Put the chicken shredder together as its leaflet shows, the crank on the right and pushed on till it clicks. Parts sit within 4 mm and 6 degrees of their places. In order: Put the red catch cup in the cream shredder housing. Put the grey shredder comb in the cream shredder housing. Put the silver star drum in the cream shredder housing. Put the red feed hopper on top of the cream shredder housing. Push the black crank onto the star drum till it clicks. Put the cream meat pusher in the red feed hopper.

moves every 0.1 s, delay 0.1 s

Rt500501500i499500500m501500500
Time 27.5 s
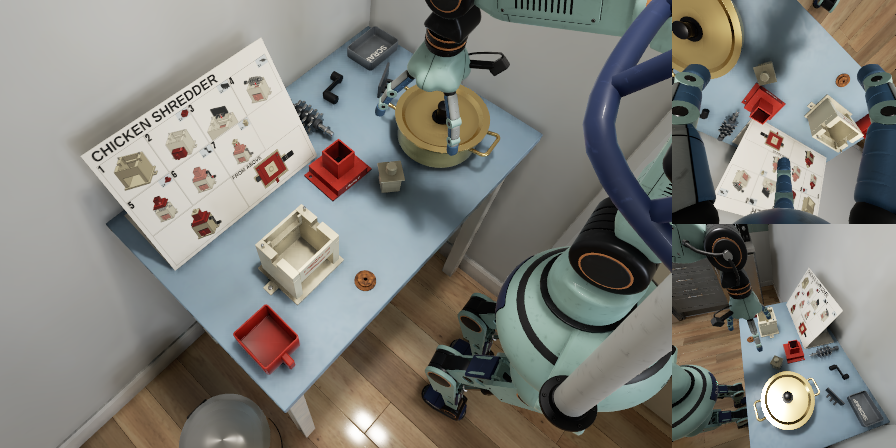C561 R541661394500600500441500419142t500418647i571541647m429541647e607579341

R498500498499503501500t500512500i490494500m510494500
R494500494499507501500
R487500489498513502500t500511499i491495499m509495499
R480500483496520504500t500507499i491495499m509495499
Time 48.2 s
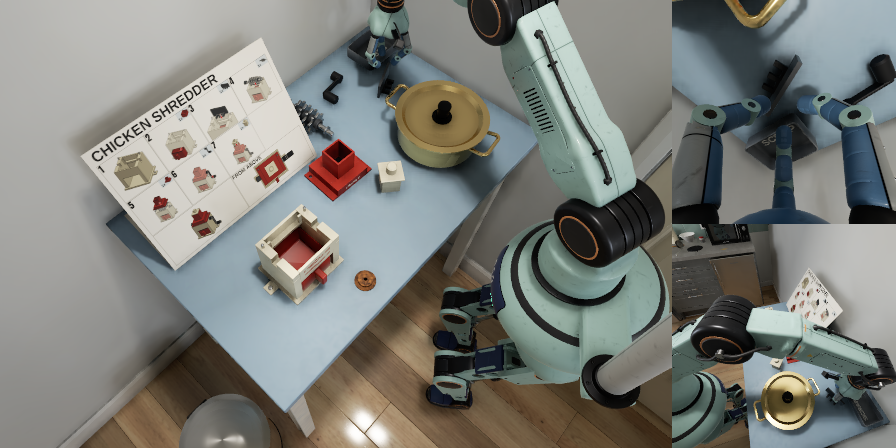C561 R531716486500600499405500532031t500476646i521512647m479512646e568623414

R500503499
hold
hold
R500500500
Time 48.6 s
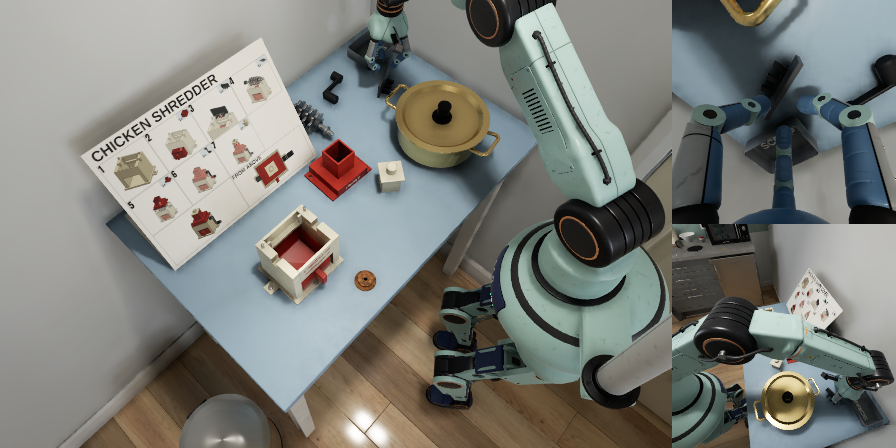C561 R531718486500600500405500532031t500476646i521512647m479512646e567623414

R500502500
R500505500
R500510500
R500514499
R500515498
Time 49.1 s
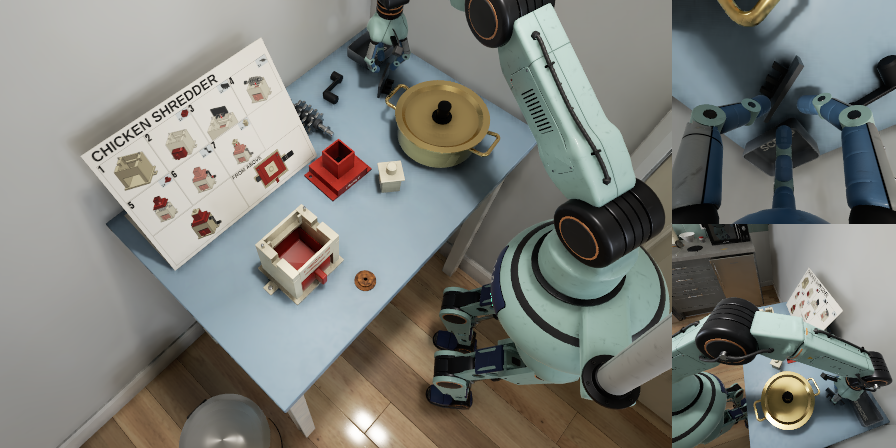C561 R531720486500600500405500532031t500476646i521512647m479512646e567624414

R500514499
R501512499
R501509500
R500506500
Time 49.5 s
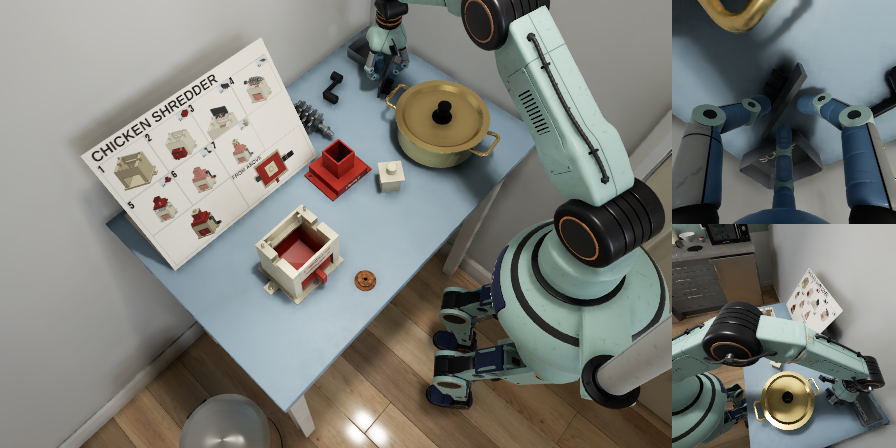C561 R531726485500600500405500532031t500476646i521512647m479512646e566626415

R500504500
hold
hold
Rt500504500i496498500m504498500
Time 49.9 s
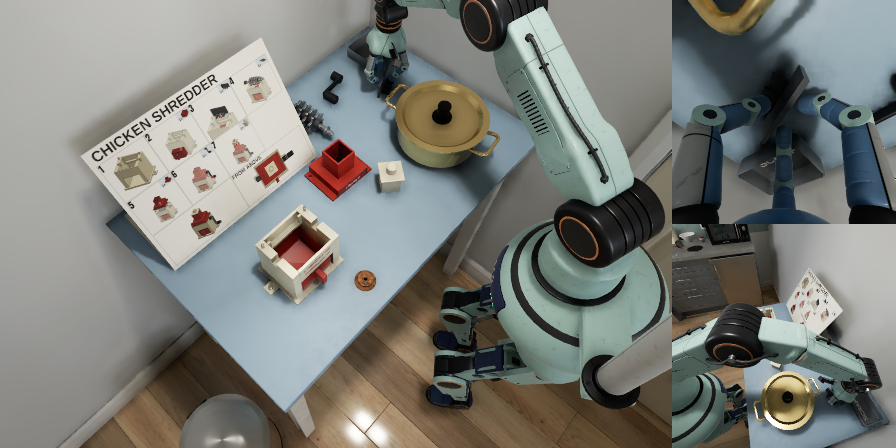C561 R531728486500600500405500532031t500476646i521512647m479512646e566627416

hold
Rt500504500i496498500m504498500
Rt500504500i496497500m504498500
Rt500504500i496498500m504498500
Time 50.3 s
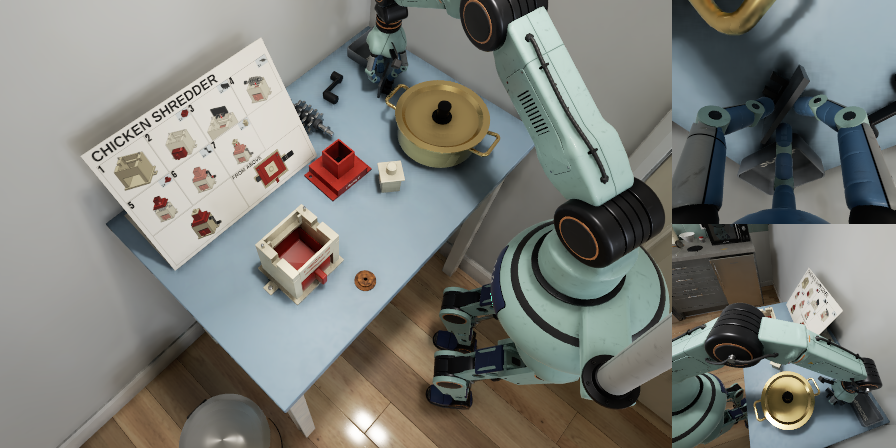C561 R531728486500600500405500532023t500480646i517510647m483510646e566627416

Rt500504500i496498500m504498500
Rt500504500i495498500m504498500
Rt500504500i496497500m504497500
Rt500504500i495497500m504497500
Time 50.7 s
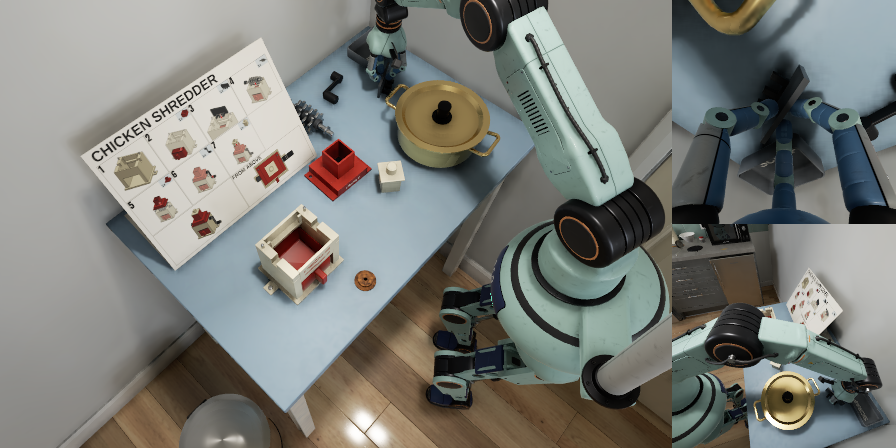C561 R531728486500600500405500532013t500485646i512507647m487508647e566627416

Rt500505500i495497500m504497500
Rt500499500i500500499m505497500
Rm505497499
Rm506496499
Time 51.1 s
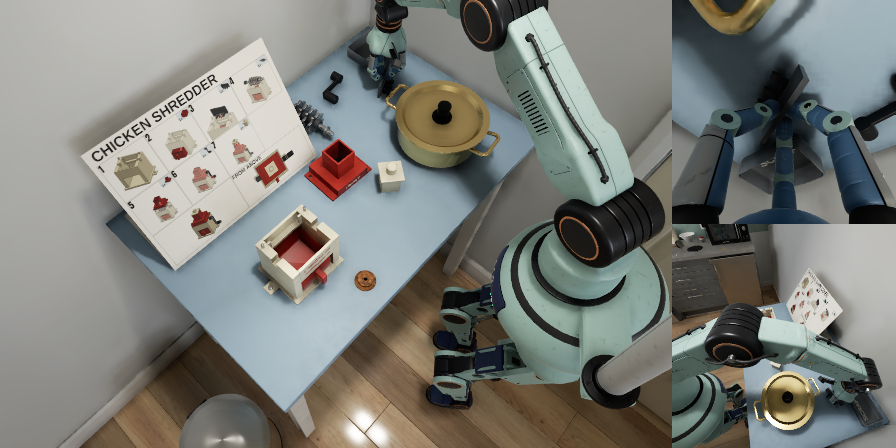C561 R531728486500600500405500532008t500486647i510506647m491506648e566627416

Rt500506498i495496498m504497497
Rt500513495i487492494m510493493
Rt500518491i481488488m516490488
Rt500518490i482488487m517488486
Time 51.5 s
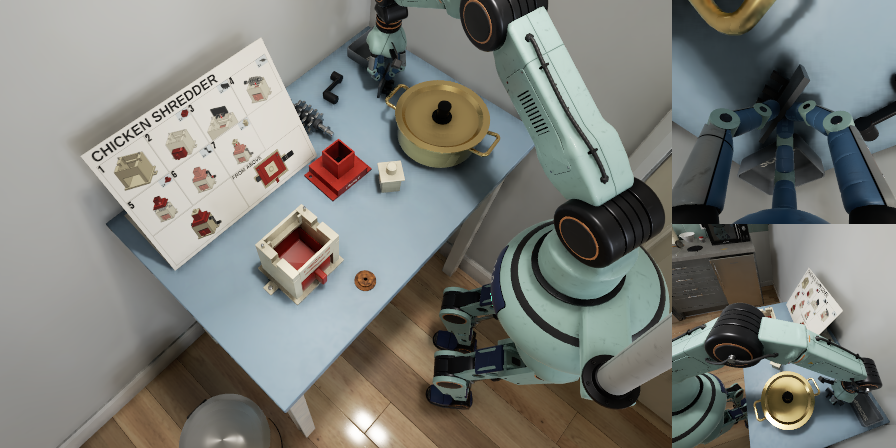C561 R531728485500600500405500532003t500488647i507505646m494505646e566627416

R501498500i484488488
R501496500m517487487
R500490500t500516491
R500485500
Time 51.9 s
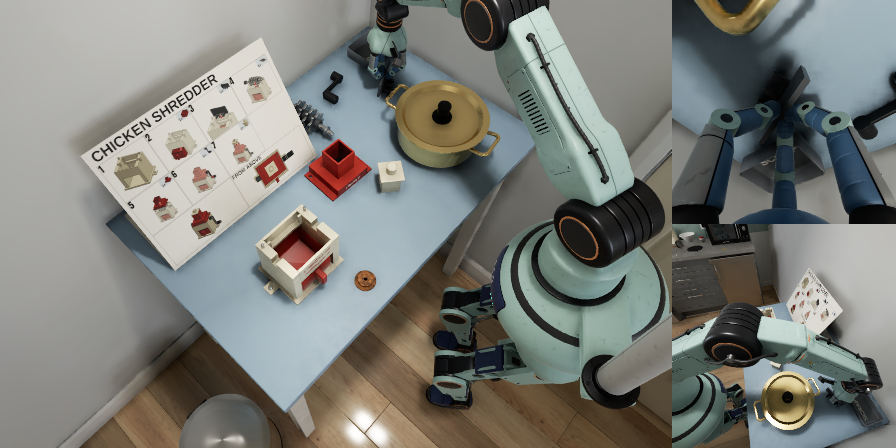C561 R531727485500600500405500532002t500488646i506505645m495504646e566626416

R500481500
R500480500i485488488m516487488
R500484500500500499500
R500490500
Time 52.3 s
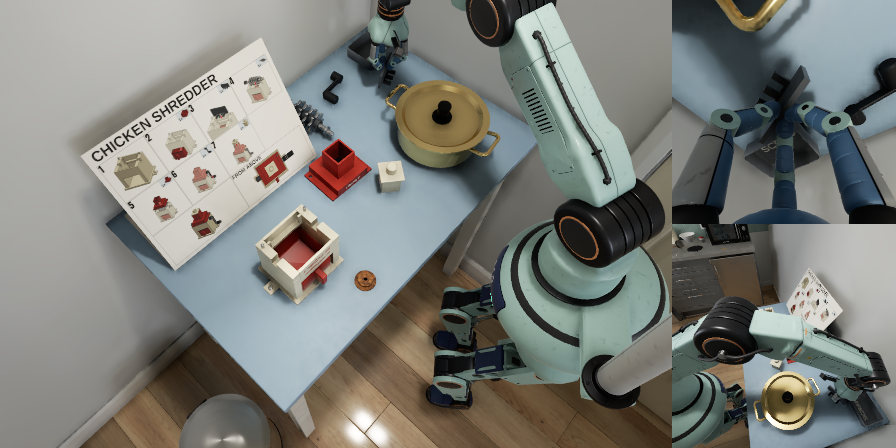C561 R531719485500600500405500532002t500488646i506505645m495504646e568623414

R499495500
hold
R500500500t500517491i485487488m515486488
hold
R499500499
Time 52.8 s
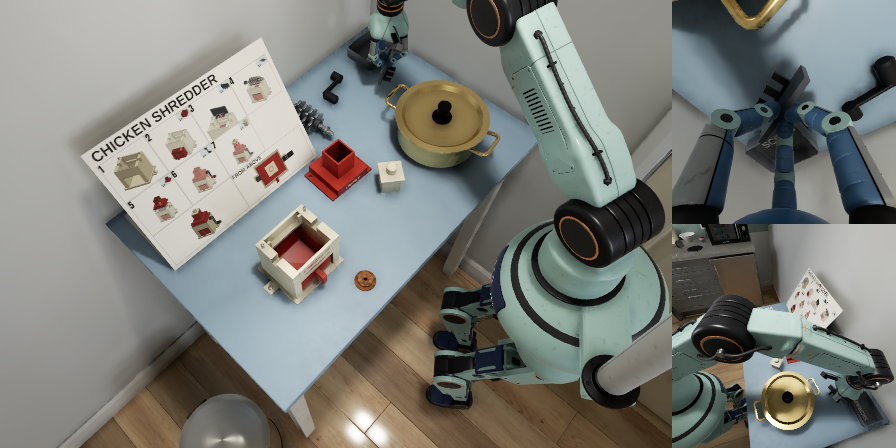C561 R531717486500600500405500532002t500488646i506505645m495504646e568622413

R495498494
R489496488499501500500
R482494479498503501500i486486488m514486488
R476492471498504501500
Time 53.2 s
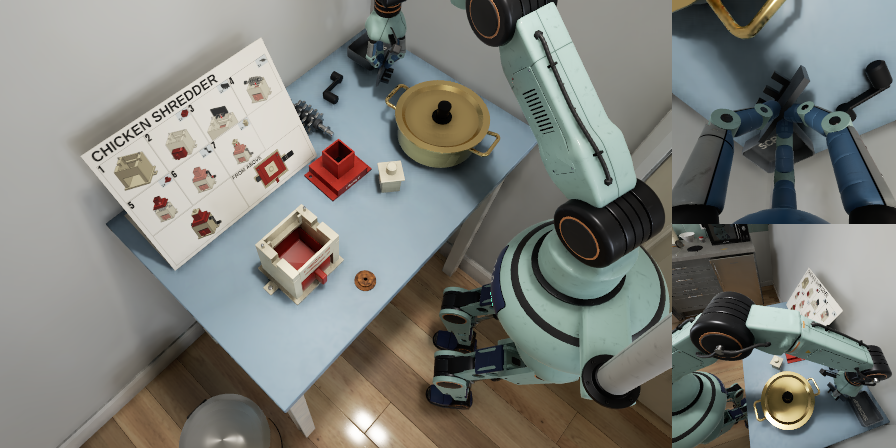C561 R529716483500600500406500533002t500488647i506504645m494504646e567621412

R471491465498504500500
R470491463498504500500
R469490463497504501500
R469489463497504501500
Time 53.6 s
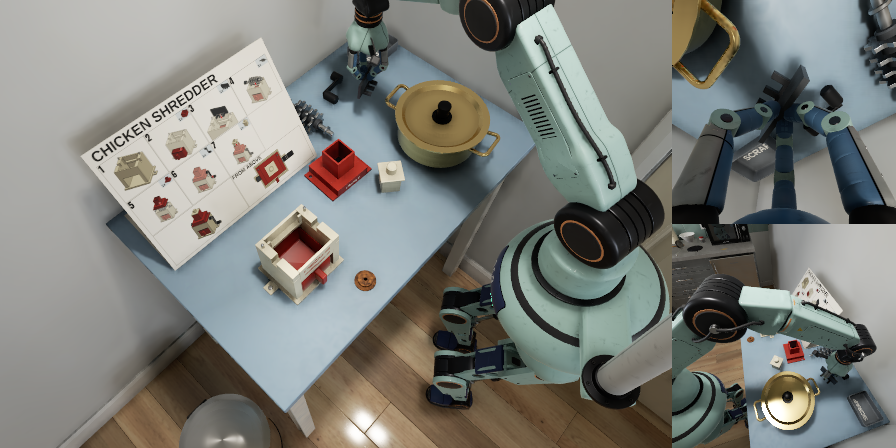C561 R517713468500600497408501539002t500488647i506504645m494504646e562616404

R468490463497504501500m513486489
R468491462497504501500
R469492462497504501500
R469491461497504501500
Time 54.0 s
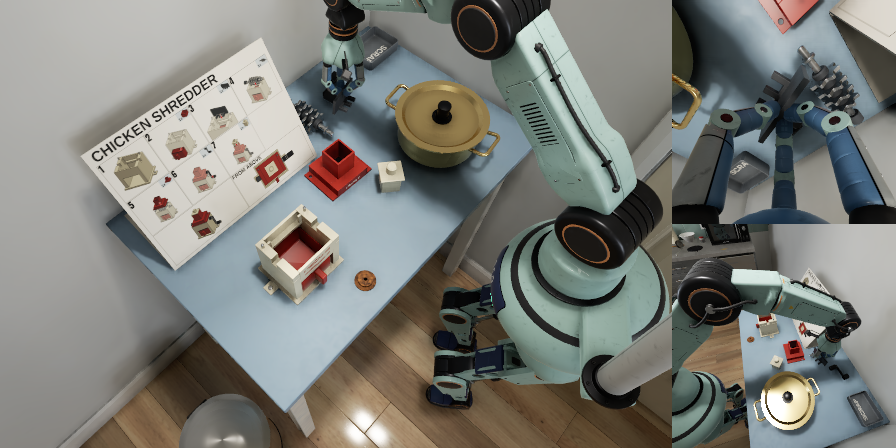C561 R504709454498600494410501544002t500488647i506504645m494504646e557613396

R470489460497504501500t500518490i487486489
R472488459497504501500
R478489457498504501500
R485489454498504501500
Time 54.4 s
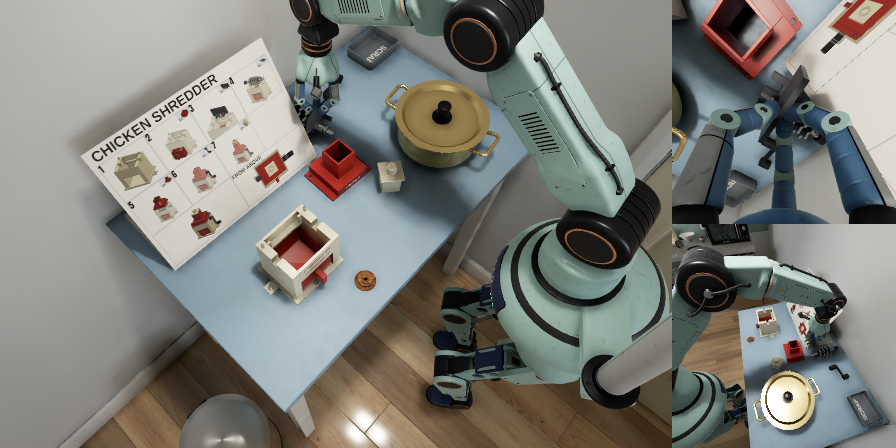C561 R491704436496599490413502549002t500488647i506504645m494504646e554611388

R491491452497504501500m512485490
R494493453497504501500
R494492453497504501500
R493490452497504501500
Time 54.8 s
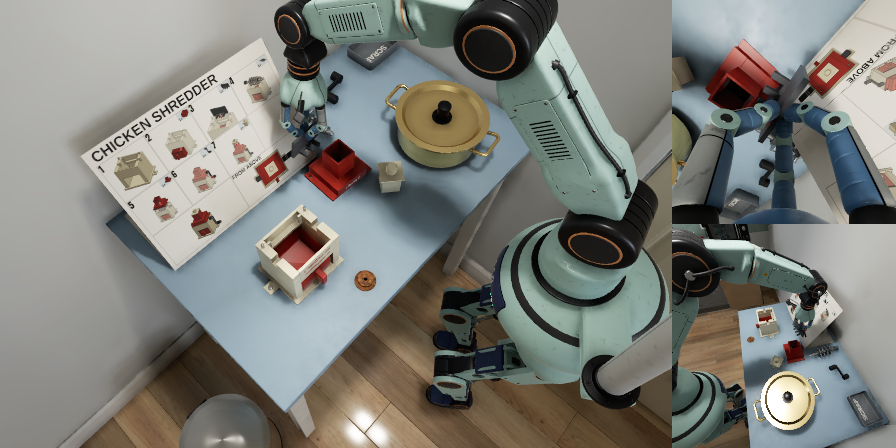C561 R484700414494599487417502555002t500487647i506504645m494503646e555604378

R492490452497504501500i488485489
R492490451497504501500
R491490450497504501500
R491490451498504501500
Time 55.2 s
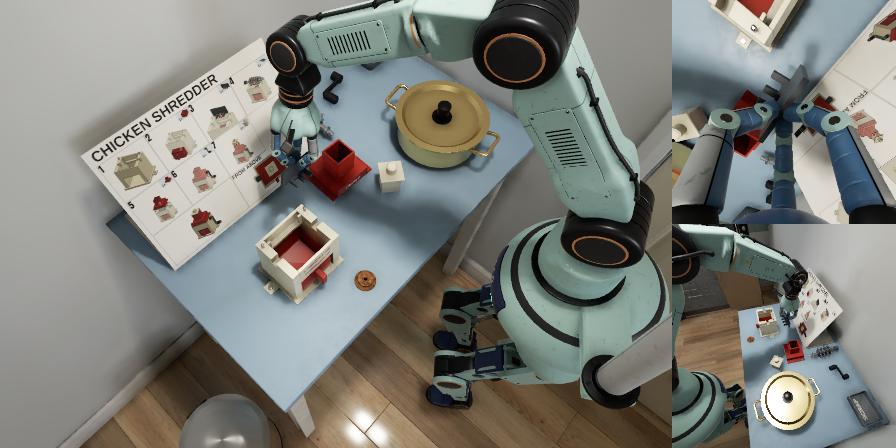C561 R480696392492598484420503560002t500487647i506504645m494503646e557598368

R491491452498504501500m511486490
R492494455497504501500
R493500464
R496506476498502501500t500519489i489485490m510486490
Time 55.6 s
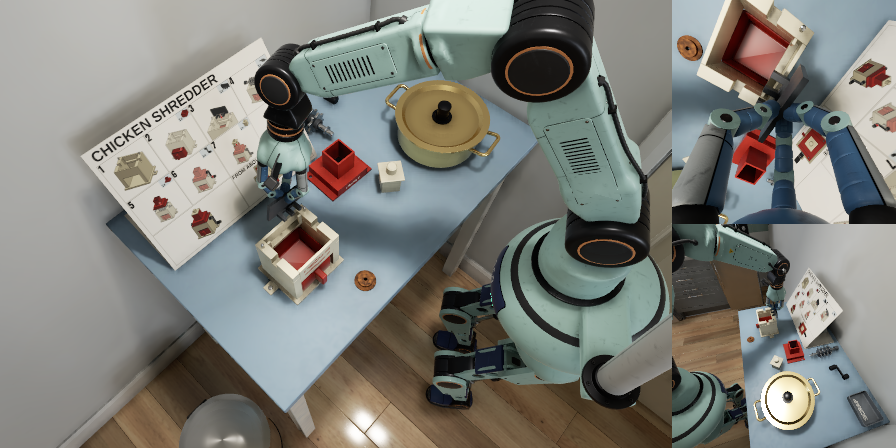C561 R477692373489598483424503564002t500487647i506504645m494503646e559595360

R498509488
R499508497
R499505500
hold
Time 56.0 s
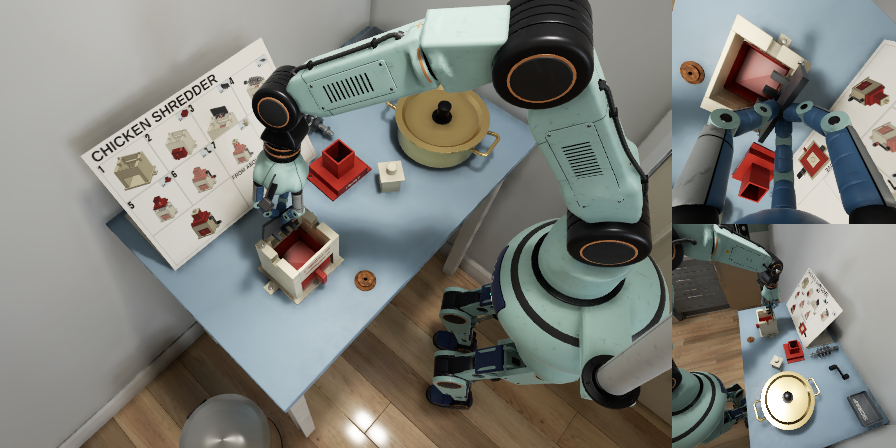C561 R475695364488597481425504566002t500487647i506503645m494503646e558596359

hold
hold
R499503501
R498507502
R497508503500500499500
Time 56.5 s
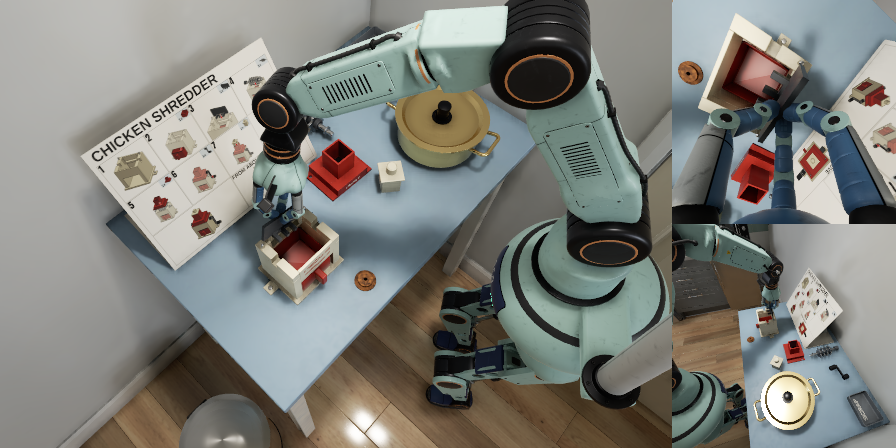C561 R475696364488597481425504566002t500487647i506503645m494503646e558596359

R497506503
R499504505501500500500t499520489i490485490m510486491
R502501507502500499500
R502501505503500498500
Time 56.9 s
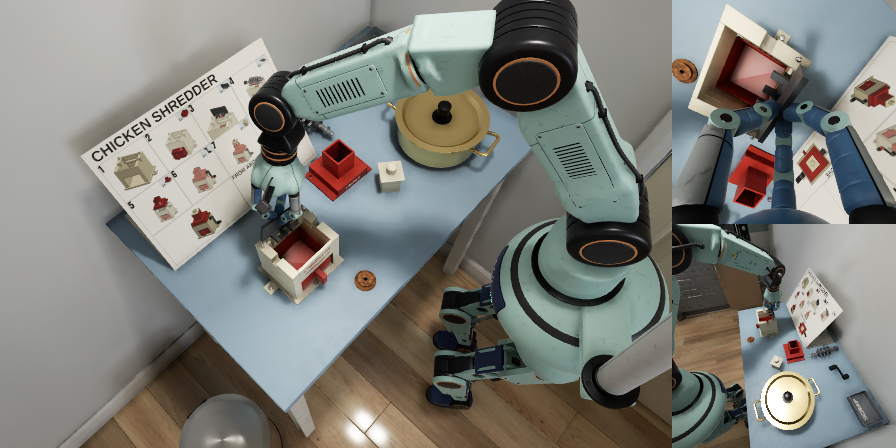C561 R474699366489598481425504566002t500487647i506503645m494503646e556598360

R501502503504500496500
R499504500506500495500
R497506497507500494500
R497508496507500494500
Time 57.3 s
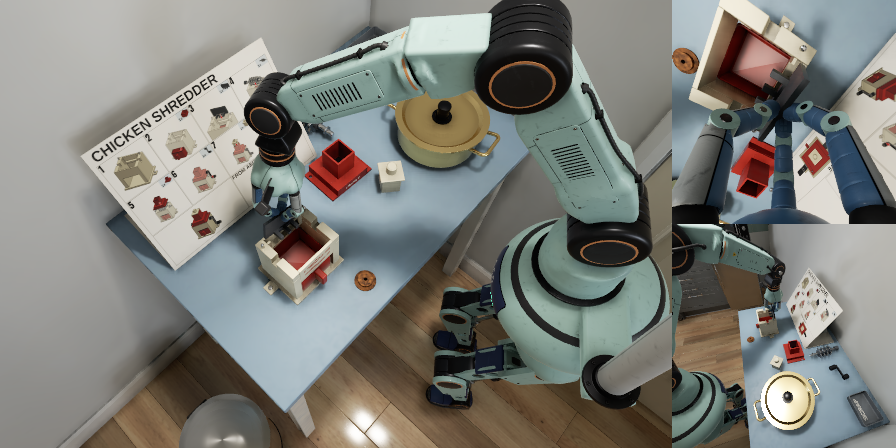C561 R474700367494599487426504567002t500487647i506503645m494503646e554599359

R498508497506500495500
R499508497505500496500
R498508498504500497500
R499508499
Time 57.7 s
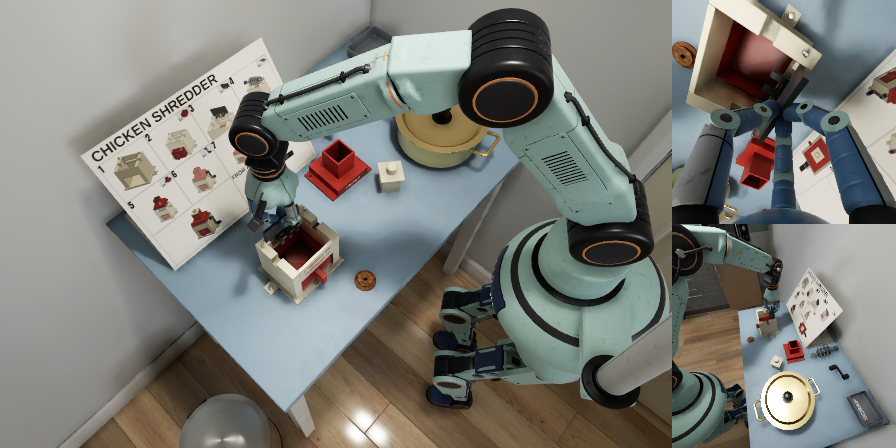C561 R474703366502600496426504567002t500487647i506503645m494503646e549602357

R499506500
R500503500
hold
hold
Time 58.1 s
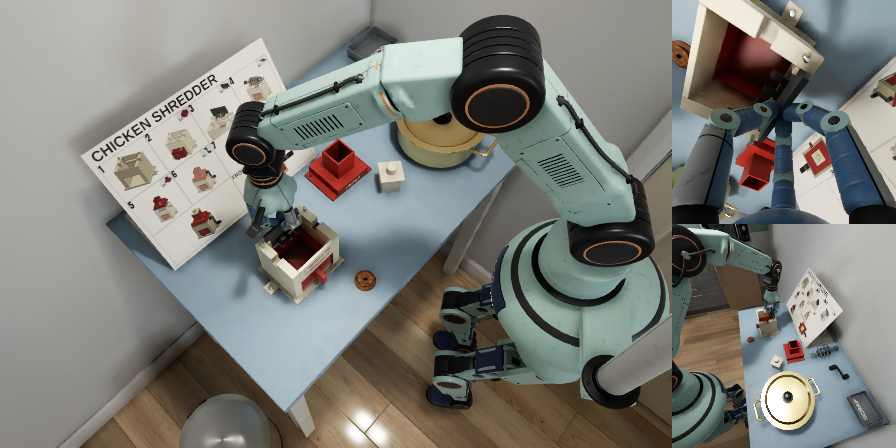C561 R473706366504600498426504567002t500487647i506503645m494503646e548604357

Rt500511495i495493496m505493496
Rt500501500i499500500m501500500
Rt500498500i502501500m498501500
Rt500496500i504502500m496502500
Rt500492499i508504500m490505500
Rt500492499i509505501m489506500
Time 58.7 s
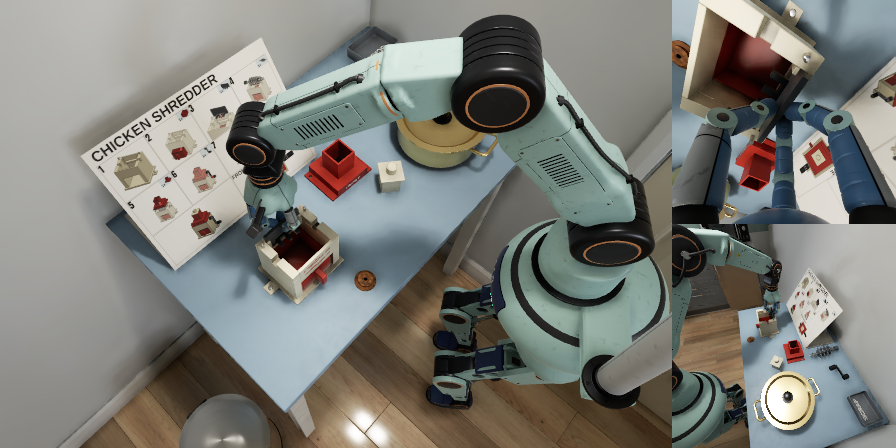C561 R473706366504600498426504567008t500483647i508505645m492505646e548604357

Rt500497499m492505500
Rt500501500
R500498500
R500494500
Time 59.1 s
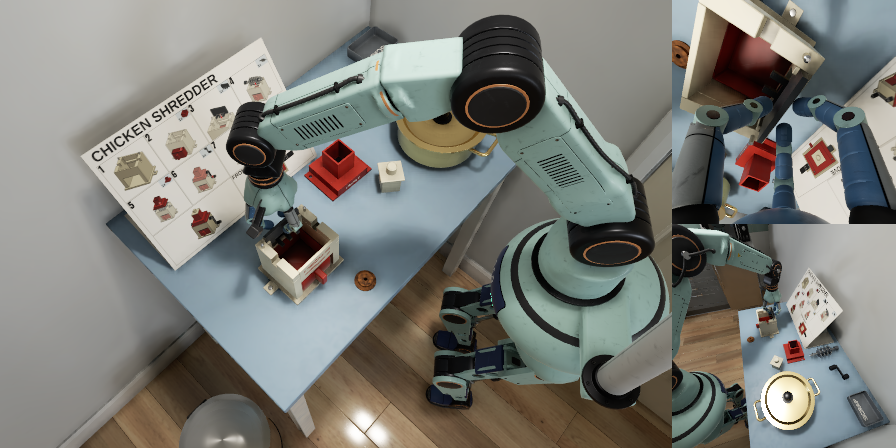C561 R473706366504600498426504567024t500479647i516509646m483510646e548604357

R500488500
R499482500500501499500i501500500
R501481504500504499500t500488500i511506500m490506500
R505484512501509498500t500482500i516509500m485509500
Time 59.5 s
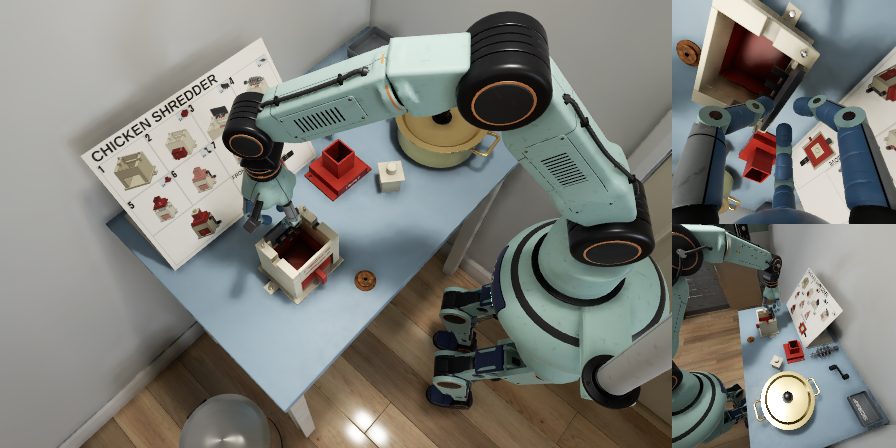C561 R473700366504600498427505568025t500480647i517510646m482510646e549602356

R509489521502516496500
R511495527502523494500m491505500
R513499531502527494500
R515501533503528493500
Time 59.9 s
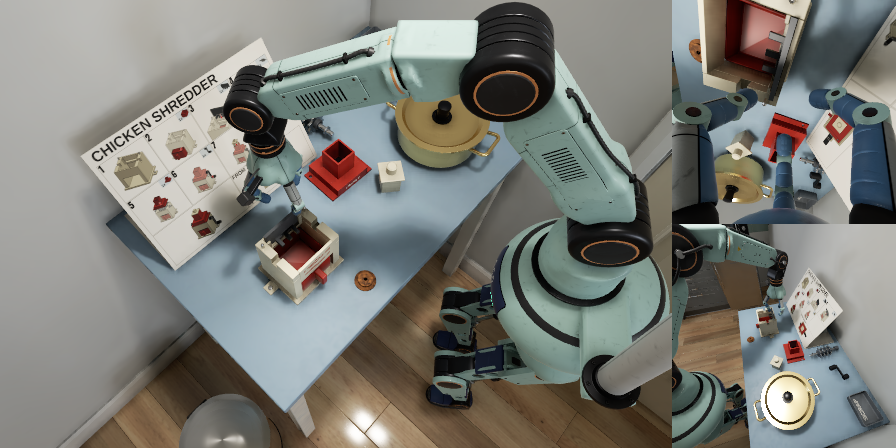C561 R478696376510599498449507586059t500462647i532518646m468519646e551602359

R516500533503528493500
R517499534502528493500
R517499535500528493500
R516500537499529492500
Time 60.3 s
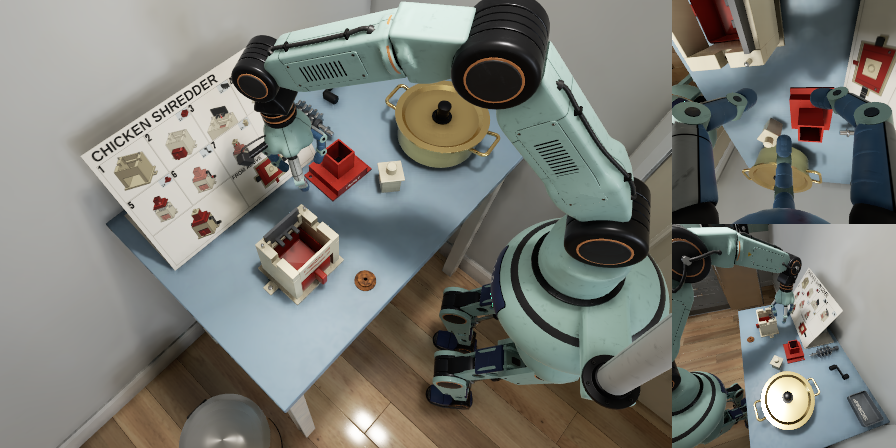C561 R484696388518598496485507599060t500462647i533519646m467519646e550603366

R515501536499528492500
R515501535499528493500
R516503534498528493500
R517505533497528494500
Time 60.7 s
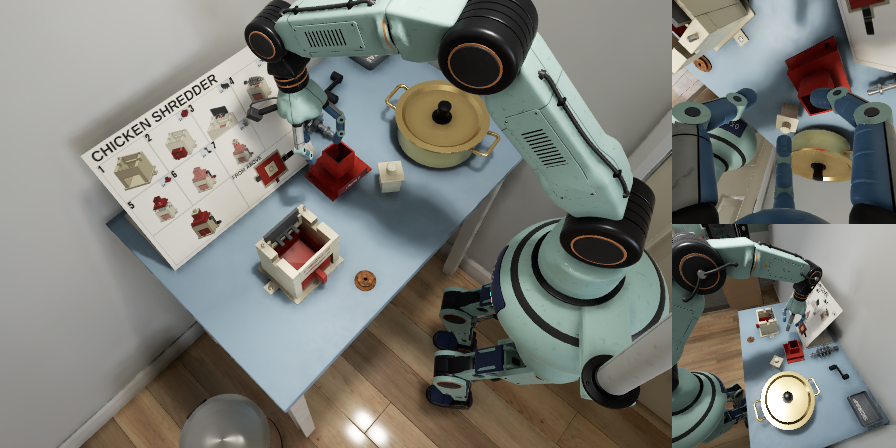C561 R492696406524595482535508593060t500462647i533519646m467519646e549608376

R517507534496527495500
R517507535495527495500
R517508535495528495500
R518510535495528496500
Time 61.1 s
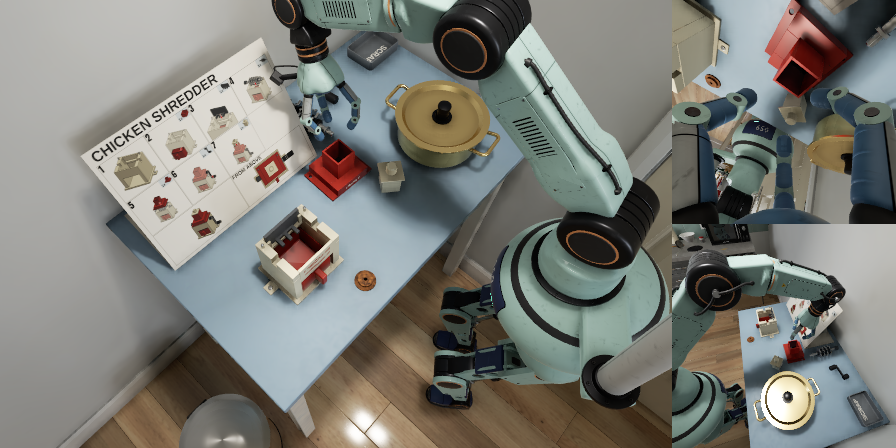C561 R499698419522592468567510573060t500462647i533519646m467519646e551613388

R519511536494529496500
R518510536494529497500
R516510535494528498500
R517509533493528499500
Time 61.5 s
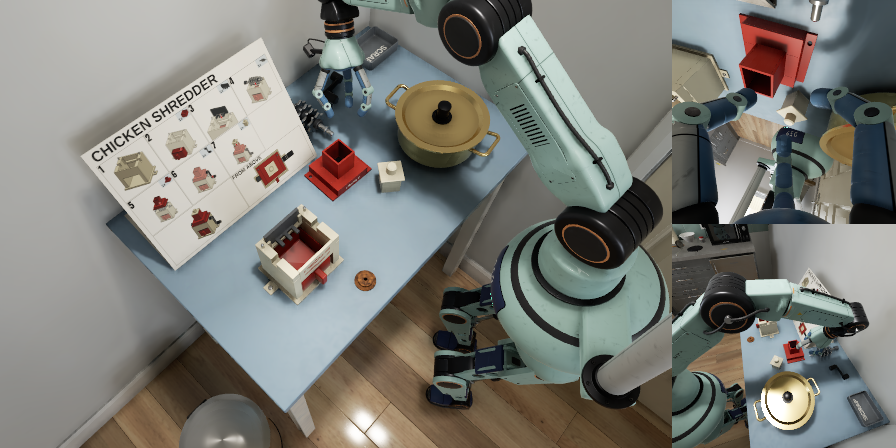C561 R508703436507587451594510531060t500462647i533519646m467519646e555620401

R514509531493528500500
R506511530493528500500
R496513528494528501500
R485515525494528502500
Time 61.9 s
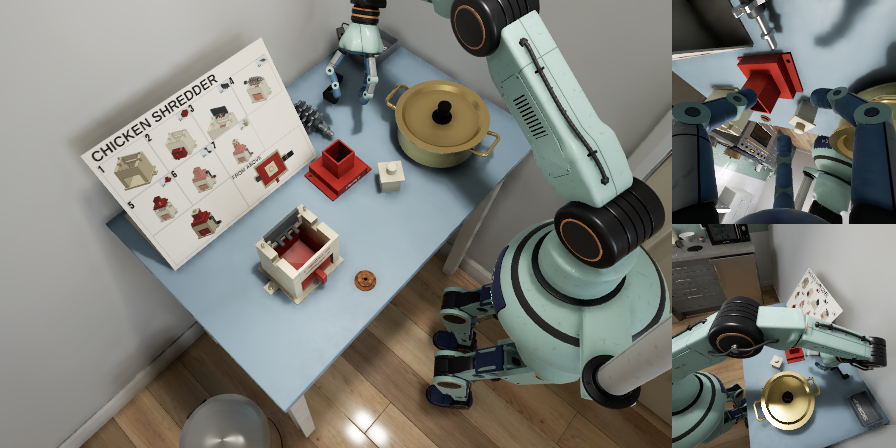C561 R511707449484581443599510488060t500462647i533519646m467519646e562627413

R478514523494528503500
R475514523495528504500
R475514523495528505500
R478515521495527505500
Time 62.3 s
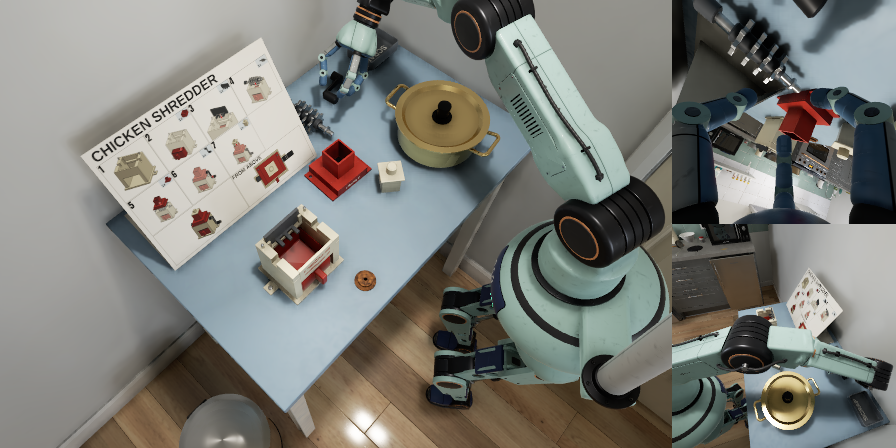C561 R501713460458575449584511447060t500462647i533519646m467519646e565635419

R480516515497521503500
R481516505498514502500
R483514498499508502500
R488510495
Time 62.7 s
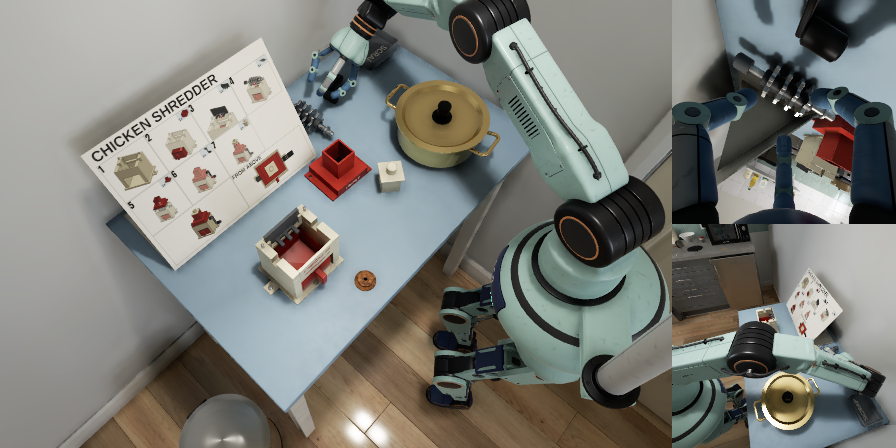C561 R492720465442570458566511426060t500462647i533519646m467519646e565638421

R494505496
R498502498
hold
hold
R498502498
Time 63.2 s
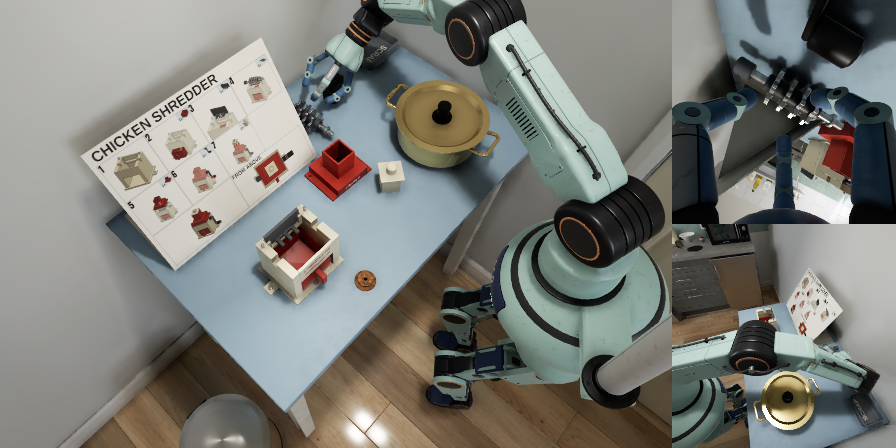C561 R490722464441570459565511425060t500462647i533519646m467519646e563639421

R496504496
R493507494
R491509493
R490510493
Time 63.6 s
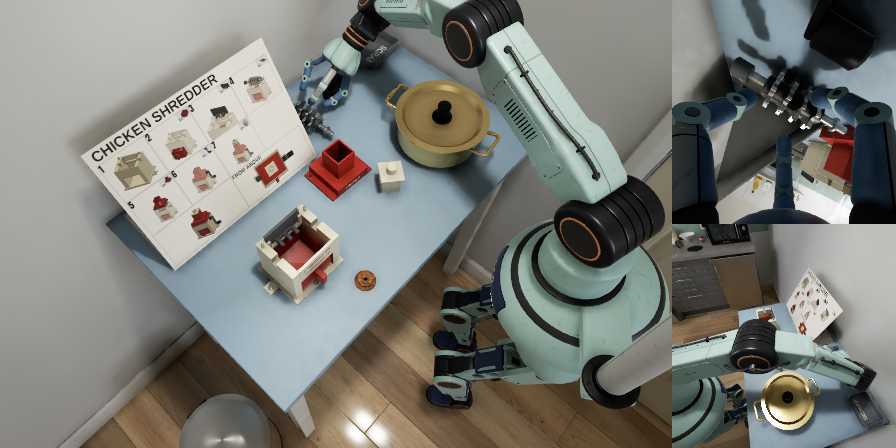C561 R488724462441570459565511425060t500462647i533519646m467519646e562640420

R491509495
R492508496
R494506497
R496505497
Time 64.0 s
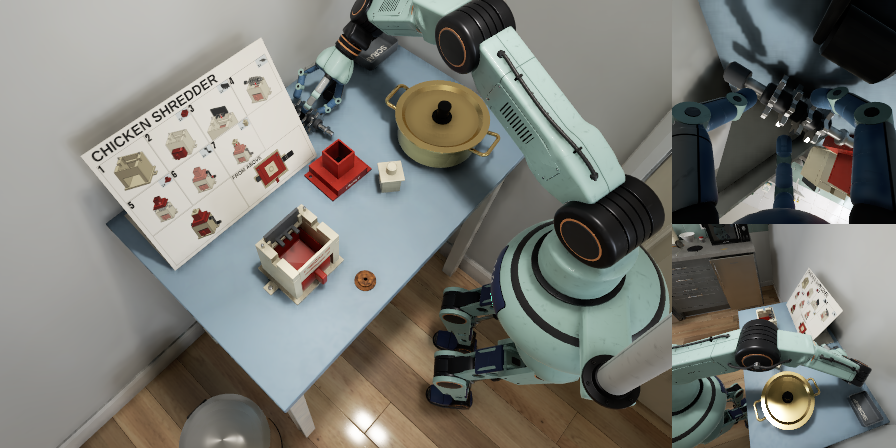C561 R484728460441570459565511425060t500462647i533519646m467519646e560642420

R498504498
hold
hold
Rt500507500i495497500m505497500
Rt500513500i490494500m510494500
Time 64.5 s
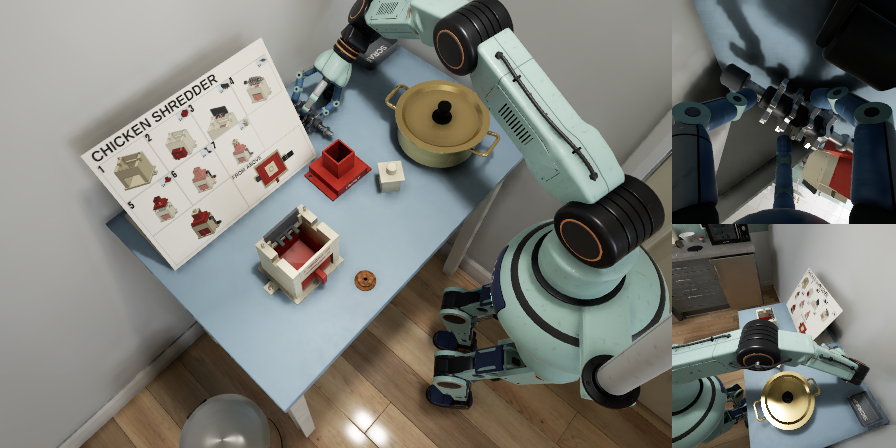C561 R483729459441570459565512425060t500462647i533519646m467519646e559643419

Rt500513500i490495500m504498500
Rt500513500i489495500m498502500
Rt500504498i495498498m506498498
Rt500504497i493496496m511494496
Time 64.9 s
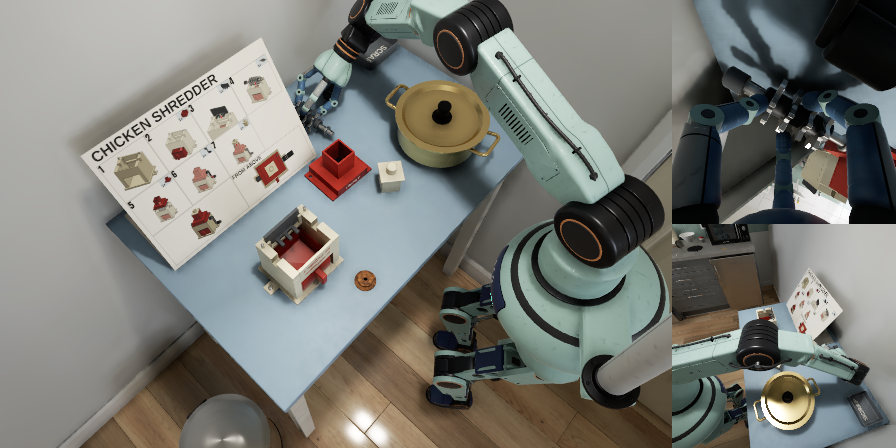C561 R483729459441570460565512425042t500475647i525514647m471516647e559643419

Rt500507496i490493495m517490495
Rt500509497i490492496m513492497
Rt500511497i490492497
R500498500t500512496
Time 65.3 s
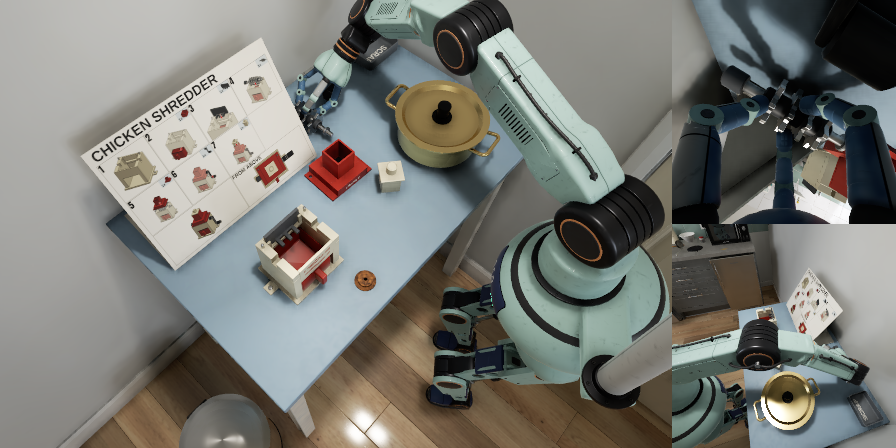C561 R483729459441570459565511425035t500475646i521513645m478513645e559643419

R500496500i488492495m513492495
R500491500t500513495i488491494m513491494
R500485500t500514495i487491494m512490494
R500480500t500515494i488490493
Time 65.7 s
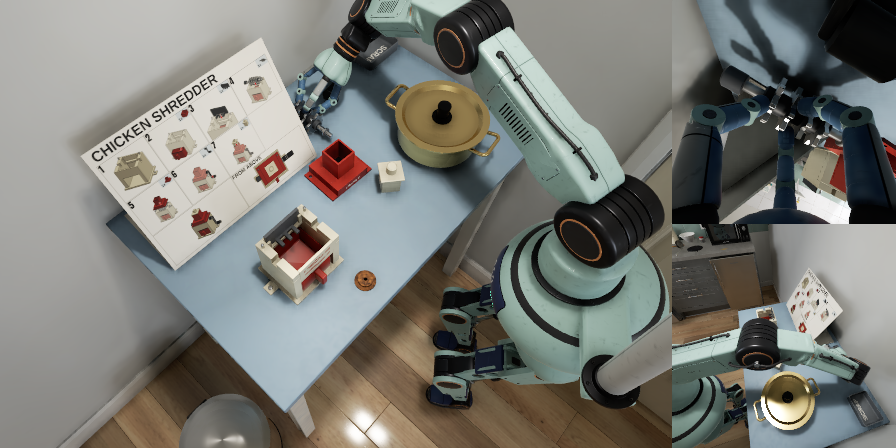C561 R483727459441570459565511425030t500476647i518513645m482514645e559642419

R500479500t500516493i487489493m510489494
R500483501t500517492i487489492m511488493
R501489501i486488492m511487493
Rt500518492i485487491m512486492
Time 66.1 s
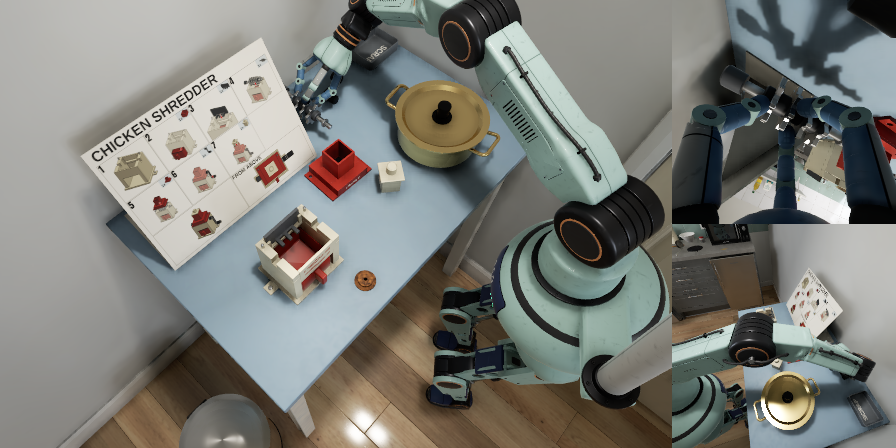C561 R483719459441570460565512425029t500476647i518513645m483513645e560637418

Rt500519491i485486490m513485491
hold
Rt500521490i485485490m514484490
R501498499i482486488m518486488
R505495495t500522489i481486487m519486487
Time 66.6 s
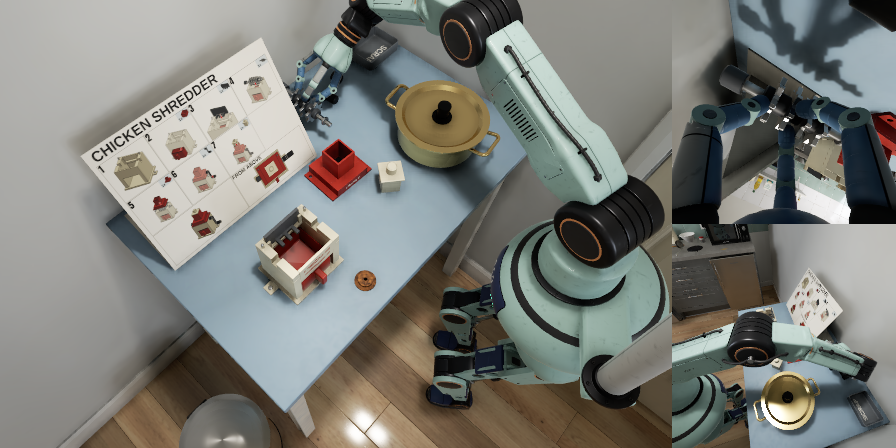C561 R483718460441570460565512425028t500476647i516513645m483513645e560637417

R511490490
R518483483t500523488i481485486m518485487
R524477476t500524488i480484486m518484487
R528474472501498499500i479483485m519483486
